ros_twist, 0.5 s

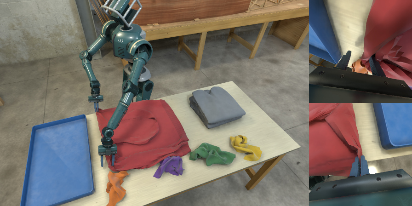R 449 126 836, 32 43 -85, 94 -26 22, 4. L 592 606 837, 38 43 -82, -91 35 -24, 55. Base. Camera 698 1240 1938, -43 -57 -70, -80 60 0

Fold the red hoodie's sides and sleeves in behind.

right_twist: {linear: {x: 0.000, y: 0.000, z: 0.000}, angular: {x: 0.00, y: 0.00, z: 0.00}}
right_gripper: {position: 0.000}
left_twist: {linear: {x: -0.063, y: -0.035, z: 0.118}, angular: {x: -0.10, y: 0.20, z: 0.02}}
left_gripper: {position: 0.055}
cmd_vel: {linear: {x: 0.000, y: 0.000}, angular: {z: 0.000}}
